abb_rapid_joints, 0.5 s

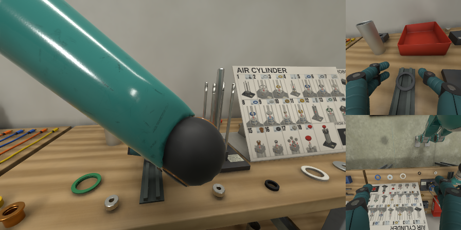R joints 19 143 -4 106 -37 85 102, 306 -393 362, 2 0 -100, 0 100 0, 126, tips 0 -75 146, 12 74 147, -12 74 147. L joints 101 14 -112 96 -144 89 33, 527 -7 50, 86 20 -47, 12 -97 -20, 60, tips 0 40 146, 12 -37 147, -12 -37 147. Torso joints 487. Base. Head -9 17. Camera 200 -14 239, 94 -14 -30, -15 -99 0
T_ROB_R: MoveAbsJ [18.8,143.4,-3.6,105.6,-36.8,85.4,101.9], vmax, fine, tool0;
T_ROB_R: g_MoveTo 126.1;
T_ROB_R: Set_thumb [0.0,-74.9,145.6];
T_ROB_R: Set_index [11.5,73.6,146.7];
T_ROB_R: Set_middle [-11.5,73.6,146.7];
T_ROB_L: MoveAbsJ [101.4,13.8,-112.4,95.8,-144.3,89.1,32.6], vmax, fine, tool0;
T_ROB_L: g_MoveTo 60.1;
T_ROB_L: Set_thumb [0.0,40.1,146.0];
T_ROB_L: Set_index [11.5,-37.2,146.8];
T_ROB_L: Set_middle [-11.5,-37.0,146.8];
Set_torso [486.8];
Set_base [0.0,0.0,0.0];
Set_head [-8.7,17.2];

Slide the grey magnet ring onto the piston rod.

T_ROB_L: MoveAbsJ [99.5,12.5,-113.5,94.5,-145.9,88.7,33.8], vmax, fine, tool0;
T_ROB_L: g_MoveTo 58.9;
T_ROB_L: Set_thumb [0.0,38.4,145.7];
T_ROB_L: Set_index [11.5,-37.8,146.9];
T_ROB_L: Set_middle [-11.5,-37.6,146.9];
Set_base [0.1,-0.1,0.0];
